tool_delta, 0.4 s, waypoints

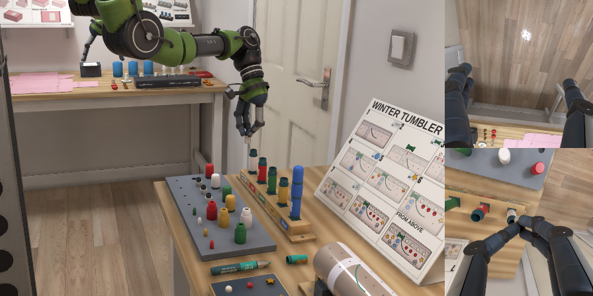R 79 375 1218, -8 99 9, -58 -12 81, 0, tips 0 -7 144, 12 8 147, -12 7 147. L -472 281 1875, 0 100 0, -93 0 -36, 126, tips 0 75 145, 12 -74 147, -12 -74 147. Base. Camera 519, 1 33 94, 100 -2 0

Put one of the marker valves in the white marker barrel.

R484488511500500500500t500509497i500485492m500486493 L500500500500500500500 B500500500
